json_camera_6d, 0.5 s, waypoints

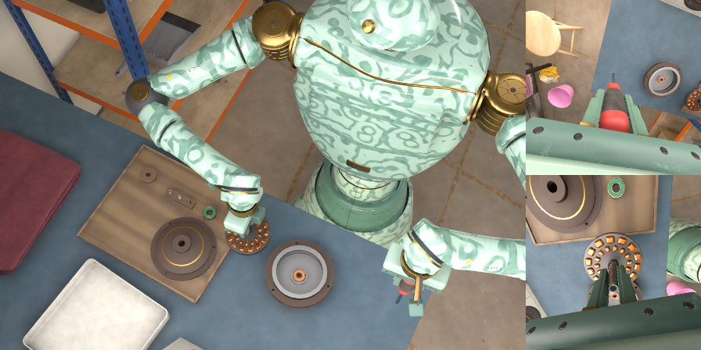R -38 117 1512, 4 44 90, 40 -83 39, 14. L 278 207 1248, 4 44 90, -92 -34 21, 29. Base. Camera 1545, -4 -44 -90
{"right": {"position": [-0.038, 0.117, 1.512], "rotation": [-0.918, -0.340, 0.205, 0.395, -0.832, 0.389], "gripper": 0.014}, "left": {"position": [0.278, 0.207, 1.248], "rotation": [-0.399, 0.832, -0.386, -0.916, -0.343, 0.207], "gripper": 0.029}, "base": [0.000, 0.000, 0.000]}

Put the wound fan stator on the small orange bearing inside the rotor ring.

{"right": {"position": [0.073, 0.185, 1.474], "rotation": [-0.919, -0.336, 0.208, 0.393, -0.832, 0.391], "gripper": 0.000}, "left": {"position": [0.278, 0.206, 1.248], "rotation": [-0.399, 0.832, -0.387, -0.916, -0.344, 0.205], "gripper": 0.019}, "base": [0.000, 0.000, 0.000]}
